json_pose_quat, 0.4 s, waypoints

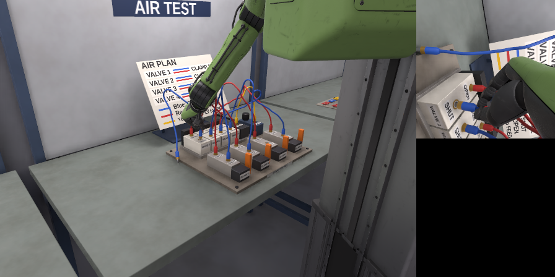R 123 -625 981, -50 -44 -75, 70 -71 -6, 0, tips 18 37 125, 21 54 125, 6 34 92, -11 40 109. Base. Camera 300 370 1361, -19 -90 -39, -98 20 0
{"arm": {"position": [0.123, -0.625, 0.981], "rotation": [0.110, 0.861, 0.365, -0.337], "gripper": 0.000, "thumb": [0.018, 0.037, 0.125], "index": [0.021, 0.054, 0.125], "middle": [0.006, 0.034, 0.092], "ring": [-0.011, 0.040, 0.109]}, "base": [0.000, 0.000, 0.000]}

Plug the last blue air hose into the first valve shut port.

{"arm": {"position": [0.123, -0.626, 0.978], "rotation": [0.112, 0.859, 0.369, -0.335], "thumb": [0.020, 0.043, 0.124], "index": [0.021, 0.052, 0.124], "middle": [0.006, 0.033, 0.091]}}
